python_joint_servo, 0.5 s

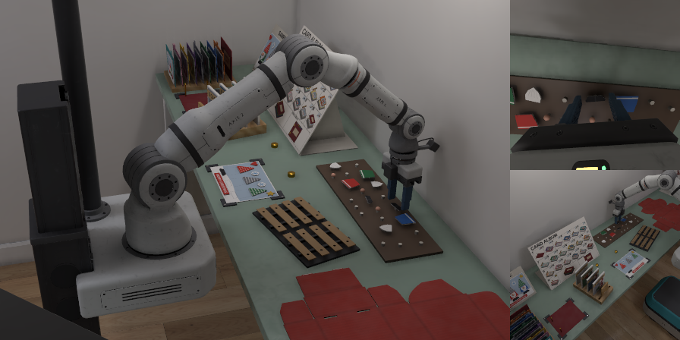R joints -10 55 76 0 49 0, 706 112 37, 1 0 -100, 17 -99 0, 50. Torso joints 481. Base. Camera -109 -1360 1035, 24 84 -48, 96 -28 0
arm.servo_j([-0.173, 0.953, 1.327, -0.004, 0.855, 0.007])
arm.gripper.move(0.050)
torso.move(0.481)
base.move(0.000, 0.000, 0.000)

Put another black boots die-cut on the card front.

arm.servo_j([-0.173, 0.973, 1.321, -0.004, 0.838, 0.006])
